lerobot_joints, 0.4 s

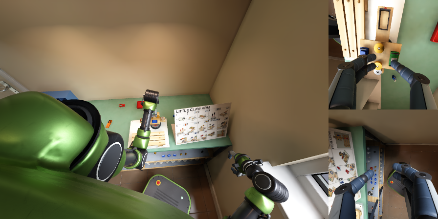R joints 17 -20 142 35 -83 129, 400 -241 982, 26 -1 -97, -75 -63 -19, 41, tips 0 -30 145, 12 28 147, -12 29 147. L joints 13 8 117 -11 -92 -163, 501 334 967, -8 -6 -99, 83 54 -10, 32, tips 0 25 145, 12 -24 146, -12 -24 146. Torso joints 657. Base. Camera 99 35 1655, 54 28 -79, 46 -89 0
{"right_j1.pos": 16.7, "right_j2.pos": -20.1, "right_j3.pos": 142.4, "right_j4.pos": 35.3, "right_j5.pos": -82.7, "right_j6.pos": 129.0, "right_grip.pos": 33, "right_thumb_x.pos": 0.0, "right_thumb_y.pos": -29.9, "right_thumb_z.pos": 145.1, "right_index_x.pos": 11.5, "right_index_y.pos": 28.5, "right_index_z.pos": 146.6, "right_middle_x.pos": -11.5, "right_middle_y.pos": 28.8, "right_middle_z.pos": 146.9, "left_j1.pos": 13.0, "left_j2.pos": 7.6, "left_j3.pos": 117.3, "left_j4.pos": -11.1, "left_j5.pos": -92.3, "left_j6.pos": -163.4, "left_grip.pos": 25, "left_thumb_x.pos": 0.0, "left_thumb_y.pos": 25.2, "left_thumb_z.pos": 145.0, "left_index_x.pos": 11.5, "left_index_y.pos": -23.7, "left_index_z.pos": 146.3, "left_middle_x.pos": -11.5, "left_middle_y.pos": -23.5, "left_middle_z.pos": 146.1, "t1.pos": 656.7, "forward.pos": 0.0, "left.pos": 0.0, "turn_left.pos": 0.0}

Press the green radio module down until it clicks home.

{"right_j1.pos": 16.5, "right_j2.pos": -20.0, "right_j3.pos": 142.4, "right_j4.pos": 35.2, "right_j5.pos": -82.7, "right_j6.pos": 129.1, "right_grip.pos": 33, "right_thumb_x.pos": 0.0, "right_thumb_y.pos": -29.2, "right_thumb_z.pos": 145.1, "right_index_x.pos": 11.5, "right_index_y.pos": 28.6, "right_index_z.pos": 146.5, "right_middle_x.pos": -11.5, "right_middle_y.pos": 29.5, "right_middle_z.pos": 146.8, "left_j1.pos": 13.0, "left_j2.pos": 6.6, "left_j3.pos": 116.2, "left_j4.pos": -11.1, "left_j5.pos": -90.3, "left_j6.pos": -163.1, "left_grip.pos": 25, "left_thumb_x.pos": 0.0, "left_thumb_y.pos": 25.3, "left_thumb_z.pos": 145.0, "left_index_x.pos": 11.5, "left_index_y.pos": -23.8, "left_index_z.pos": 146.3, "left_middle_x.pos": -11.5, "left_middle_y.pos": -23.0, "left_middle_z.pos": 146.0, "t1.pos": 656.6, "forward.pos": 0.1, "left.pos": -0.1, "turn_left.pos": 0.0}
